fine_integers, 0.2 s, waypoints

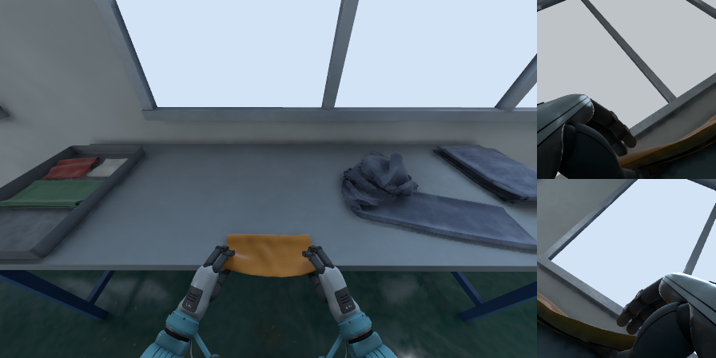R 403 -106 28, 80 35 -50, 49 10 86, 31, tips 16 24 124, 21 70 125, 4 71 125. L 405 105 28, 80 -35 -50, -49 11 -86, 27, tips 16 -27 125, 21 -70 126, 4 -69 125. Base. Head 0 40. Camera 182 0 501, 77 0 -64, 0 -100 0
40267,-10569,2812,13875,18981,11769,3135,1552,2431,12444,2107,6984,12511,387,7147,12524,40519,10508,2816,-13809,19021,-11759,2745,1553,-2679,12469,2100,-6994,12556,404,-6856,12518,0,0,0,-4,6985

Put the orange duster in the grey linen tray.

40135,-10559,2530,13855,18989,11757,2196,1511,2958,12425,2107,6490,12417,388,6398,12508,40376,10559,2464,-13806,19015,-11756,1821,1553,-3101,12468,2100,-6349,12556,404,-6327,12521,-1,0,0,4,6985
